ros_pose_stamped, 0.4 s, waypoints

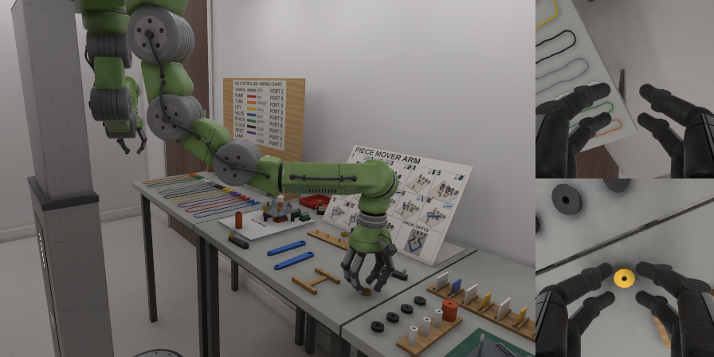R 412 -534 28, 0 0 -100, -93 36 0, 23, tips 18 -20 147, 18 20 146, -18 20 146, -18 -20 147. L 236 549 195, 0 0 -100, -91 43 0, 30, tips 18 23 147, 18 -23 147, -18 -23 146, -18 23 147. Base. Camera -246 -998 480, 59 76 -25, 79 -61 2
right_pose: {position: {x: 0.4121, y: -0.5344, z: 0.0283}, orientation: {x: -0.564, y: 0.826, z: 0.001, w: 0.001}}
right_gripper: {position: 0.0232}
right_thumb: {thumb_x: 0.0181, thumb_y: -0.0196, thumb_z: 0.1467}
right_index: {index_x: 0.0184, index_y: 0.0196, index_z: 0.1464}
right_middle: {middle_x: -0.0184, middle_y: 0.0199, middle_z: 0.1464}
right_ring: {ring_x: -0.0184, ring_y: -0.0196, ring_z: 0.1467}
left_pose: {position: {x: 0.2358, y: 0.5491, z: 0.1953}, orientation: {x: -0.536, y: 0.844, z: 0.001, w: 0.001}}
left_gripper: {position: 0.0297}
left_thumb: {thumb_x: 0.0183, thumb_y: 0.0226, thumb_z: 0.1465}
left_index: {index_x: 0.0184, index_y: -0.0231, index_z: 0.1466}
left_middle: {middle_x: -0.0184, middle_y: -0.0228, middle_z: 0.1463}
left_ring: {ring_x: -0.0184, ring_y: 0.0230, ring_z: 0.1468}
base: {forward: 0.0000, left: 0.0000, turn_left: 0.000}

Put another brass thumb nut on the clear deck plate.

right_pose: {position: {x: 0.4121, y: -0.5344, z: 0.0143}, orientation: {x: -0.569, y: 0.822, z: 0.000, w: 0.001}}
right_thumb: {thumb_x: 0.0181, thumb_y: -0.0198, thumb_z: 0.1467}
right_index: {index_x: 0.0184, index_y: 0.0192, index_z: 0.1460}
right_middle: {middle_x: -0.0184, middle_y: 0.0202, middle_z: 0.1465}
right_ring: {ring_x: -0.0184, ring_y: -0.0197, ring_z: 0.1466}
left_pose: {position: {x: 0.2360, y: 0.5486, z: 0.1955}, orientation: {x: -0.536, y: 0.844, z: 0.001, w: 0.001}}
left_gripper: {position: 0.0295}
left_index: {index_x: 0.0184, index_y: -0.0232, index_z: 0.1465}
left_middle: {middle_x: -0.0184, middle_y: -0.0229, middle_z: 0.1463}
left_ring: {ring_x: -0.0184, ring_y: 0.0222, ring_z: 0.1467}
base: {forward: 0.0000, left: -0.0002, turn_left: 0.000}
